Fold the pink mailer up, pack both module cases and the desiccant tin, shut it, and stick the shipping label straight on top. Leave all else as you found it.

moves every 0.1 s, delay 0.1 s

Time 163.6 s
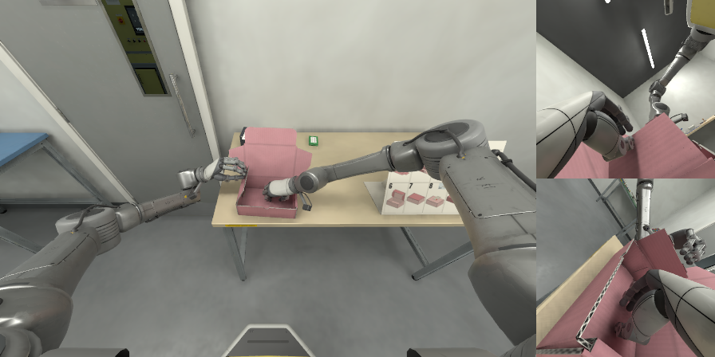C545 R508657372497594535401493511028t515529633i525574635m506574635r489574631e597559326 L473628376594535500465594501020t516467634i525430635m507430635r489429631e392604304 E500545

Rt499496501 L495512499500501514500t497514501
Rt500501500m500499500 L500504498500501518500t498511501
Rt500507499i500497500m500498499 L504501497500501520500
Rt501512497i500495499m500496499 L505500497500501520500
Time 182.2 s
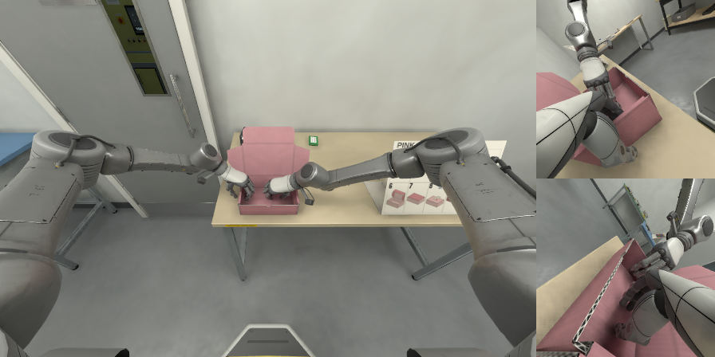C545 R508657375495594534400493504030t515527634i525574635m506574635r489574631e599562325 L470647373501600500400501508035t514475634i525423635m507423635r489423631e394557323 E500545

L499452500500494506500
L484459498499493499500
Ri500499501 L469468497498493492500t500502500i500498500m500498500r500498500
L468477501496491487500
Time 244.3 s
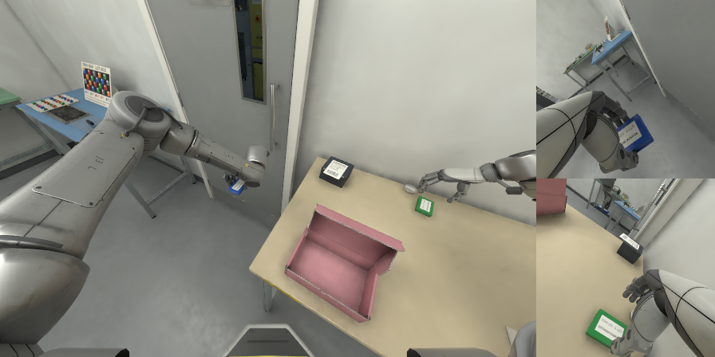C545 R665639362500600500423500564076t511505634i525597635m506597635r489598631e640553285 L466651390500600500587500451051t513483634i525416636m506416635r489416632e430548334 E500545

Lt499477495
Lt499477495
Lt499477496
Lt499477496
R499508498 Lt499477496
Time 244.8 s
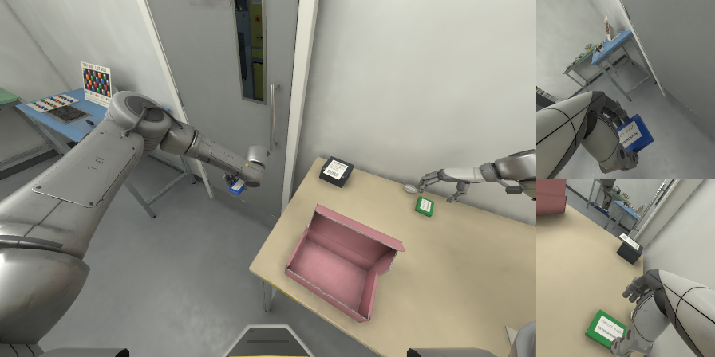C545 R665639363500600500423500564076t511505634i525597635m506597635r489598631e641552285 L466651390500600500587500451051t513483634i525416636m506416635r489416632e430548334 E500545

R500524499e494534507 Lt499477496
R501534499e492549508 Lt499477495
R500532499 Lt499477495r499503500
R499526498 Lt499477495
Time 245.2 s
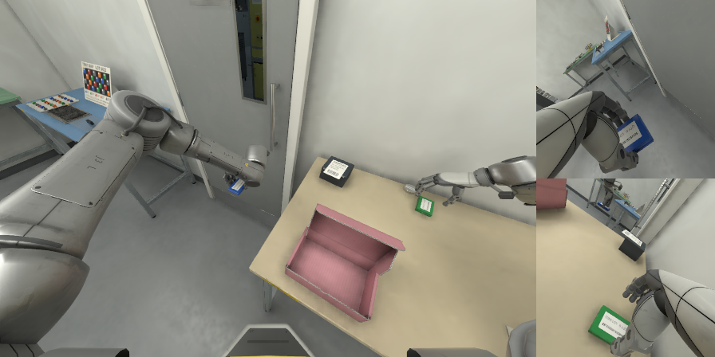C545 R665648363500600500423500564076t511505634i525597635m506597635r489598631e639565287 L467651390500600500587500451051t513483634i525416636m506416635r489416632e430548334 E500545

R498523498 Lt499477496m500507499
R498518498 Lt499477496
Lt499477495
R497501498 Lt499477495
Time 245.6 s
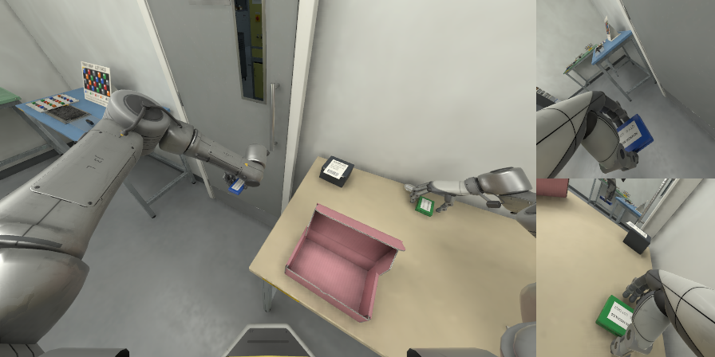C545 R666657363499600500423500563076t511505634i525597635m506597635r489598631e635577289 L466651390500600500587500451051t513483634i525416636m507416636r488416632e430548334 E500545

Lt499477495
Rt501504500i500496500m500496500r500497500 Lt499477495r501504499
Rt501507500i500492500m500493500r500493500 Lt499477495
Rt502510500i500490500m500490500r500490500 Lt499477496
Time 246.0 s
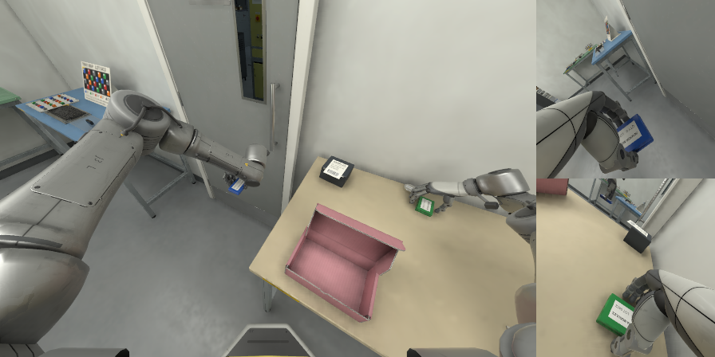C545 R666657363500600500423500564065t512510634i525591635m506592635r489592631e635577289 L467651390500600500587500451051t513483634i525416636m507416636r489416632e430548334 E500545

Rt502511500i500489500m500489500r500489500 Lt499477496r500503499
Rt502511500i500490500m500488500r500490500 Lt499477496
Rt501505500m500488500r500490500 Lt499477495r500503500
Rt500502500i499499500m500500499r500499500 Lt499477495
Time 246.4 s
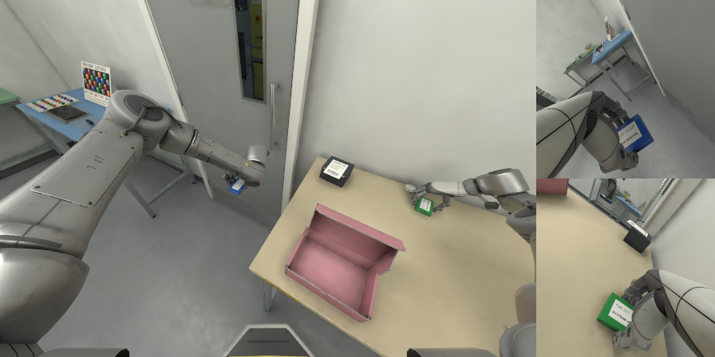C545 R666657363500600500423500564052t513514634i525582636m506582636r489582632e635577289 L467651390500600500587500451051t513483634i525416636m507416636r488416632e430548334 E500545

Rt501512499i499496500m500500499r500499500 Lt499477495
Rt502522497i499492499m500499499r500498499 Lt499477495
Rt502524496i499489498m500495499 Lt499477496m500508498
Rt502524496i499486498m500492499 Lt499477496
Rt502523496 Lt499477496
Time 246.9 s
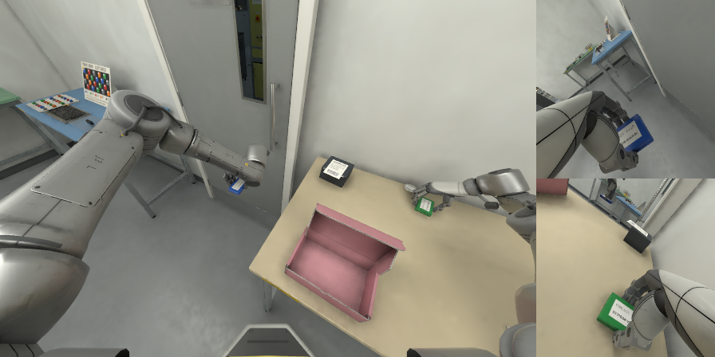C545 R666657363500600500423500564051t513516634i525583636m506583636r489584631e635577289 L467651390500600500587500451051t513483634i525416636m507416635r488416632e430548334 E500545

Rt502523496 Lt499477495
Rt502523496 Lt499477495m500507498
Rt502523496 Lt499477495
Rt502523496 Lt499477495
Rt502523496 Lt499477496
R496498496t501523496 Lt499477496
Rt501523496 Lt499477496
R496498496t501523496i499487498 Lt499477496
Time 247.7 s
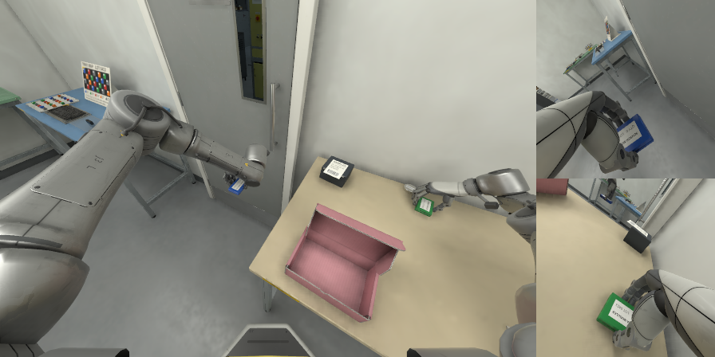C545 R666657363500600500423500564051t513516634i525583636m506583636r489584631e635575289 L467651390500600500587500451051t513483634i525416636m507416635r488416632e430548334 E500545

Rt501523496 Lt499477496
Rt501523496 Lt499477495
R497496497t501523496 L498498497500501500500t499477495
R496485497t501523496 L495494490500507500500t499477495
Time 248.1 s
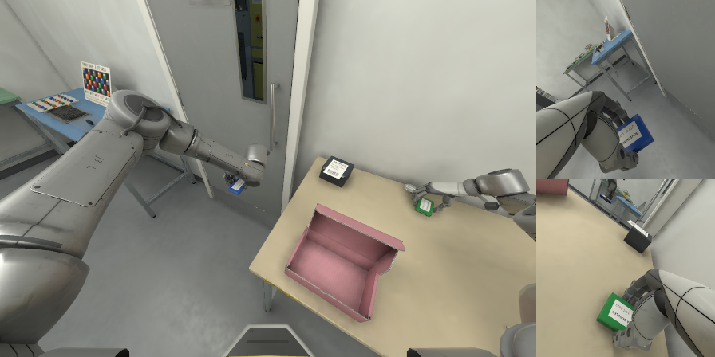C545 R665657363500600500423500564051t513516634i525583636m506583636r489584631e636574288 L466651390500600500587500451051t513483634i525416636m507416635r488416632e430548334 E500545

R493473499t501523496r500497500 L491489482500514500500t499477496
R481467502500503500500t501523496 L489487476500518500500t499477496
R466470505500505500500t501523496 L488487475500519499500t499477496
R454474508501507500500t501523496 L488487476500519499500t499477496
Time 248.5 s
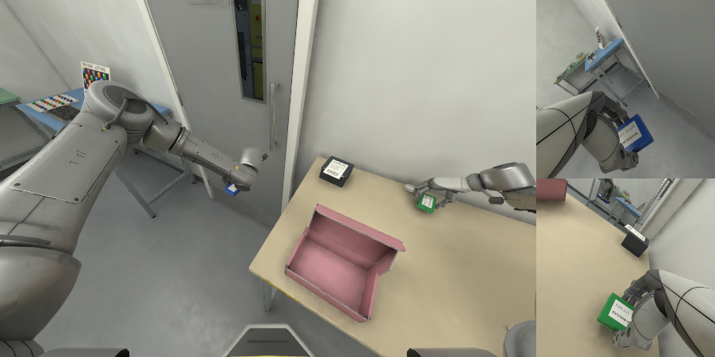C545 R659647364500600499425500566051t513516634i525583636m506583636r489584632e641556284 L463646382500600501574501432051t513483634i525416636m507416635r489416632e419540332 E500545

R449478511501507500500t501523496 L489488476499519500500t499477496
R446480513500508501500t501523496 L490488476499518500500t499477495e467495489
R447481513500508501500t501523496 L490487477500518499500t499477495
R446480512501508501500t501523496 L488487477500518499500t499477496
